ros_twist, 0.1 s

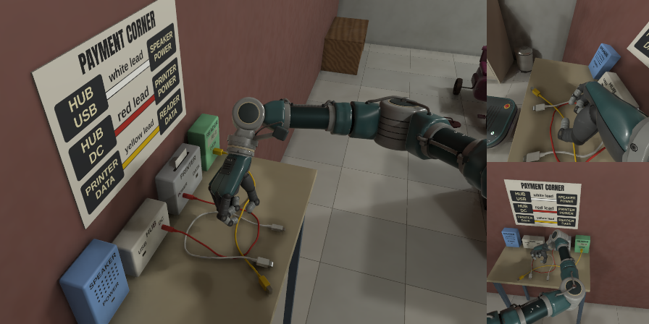R 550 -160 78, -33 11 -94, 30 96 0, 17, tips 17 24 107, 17 70 107, 6 43 74, -10 40 66, -21 39 60. Base. Camera 286 395 702, 34 -72 -61, -90 -43 0

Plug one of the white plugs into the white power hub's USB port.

twist: {linear: {x: -0.027, y: 0.095, z: -0.022}, angular: {x: 0.01, y: 0.00, z: 0.97}}
gripper: {position: 0.017}
thumb: {thumb_x: 0.000, thumb_y: 0.000, thumb_z: 0.000}
index: {index_x: 0.000, index_y: 0.000, index_z: 0.000}
middle: {middle_x: 0.000, middle_y: 0.000, middle_z: 0.000}
ring: {ring_x: 0.000, ring_y: 0.000, ring_z: 0.000}
little: {little_x: 0.000, little_y: 0.000, little_z: 0.000}
cmd_vel: {linear: {x: 0.000, y: 0.000}, angular: {z: 0.00}}
